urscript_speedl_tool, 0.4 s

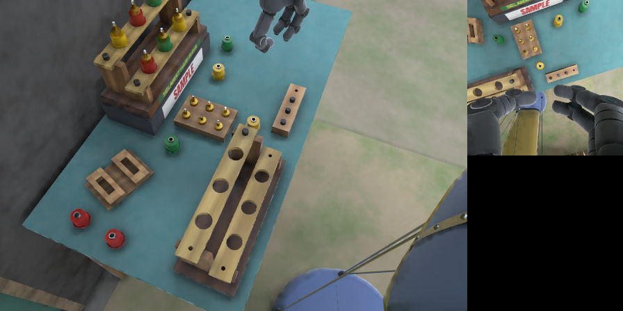R 110 567 648, 2 100 3, 69 -3 72, 26, tips 0 -25 159, 15 23 160, -15 23 160. Base. Camera 944, 2 86 50, 100 -2 0

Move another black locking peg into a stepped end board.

speedl(in_tool([0.001, 0.154, 0.191, 0.03, -0.02, 0.42]), a=5)
rq_move(211)
set_thumb([0.000, 0.000, 0.000])
set_index([0.000, 0.000, 0.000])
set_middle([0.000, 0.000, 0.000])
set_base([0.000, 0.000, 0.000])
